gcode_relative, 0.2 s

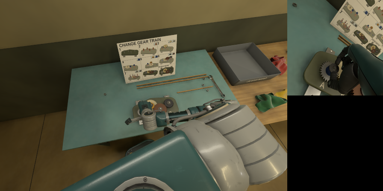R 326 -121 913, 7 0 -100, 97 -25 7, 12, tips 17 28 107, 18 64 108, 6 45 64, -10 42 57, -22 41 52. Base. Camera 107 -31 1614, 40 -19 -90, -43 -90 0

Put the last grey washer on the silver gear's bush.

G91 G1 X-1.1 Y0.7 Z-1.3 A0.6 B1.9 C0.0 S0.0
